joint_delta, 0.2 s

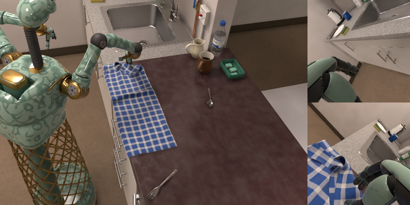R joints 147 4 -25 93 -122 54 78, 441 -227 60, 0 0 -100, 72 69 0, 30, tips 13 18 104, 18 61 105, 3 61 105. L joints 155 56 59 138 94 86 -87, 328 192 106, 0 0 -100, -94 -34 0, 81, tips 13 10 103, 18 -89 104, 3 -89 105. Torso joints 683. Camera -709 -927 1173, 63 30 -72, 48 -88 5

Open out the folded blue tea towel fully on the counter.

R500522485526504483466501t500501500i500500500m500500500 L499500499499499500500500
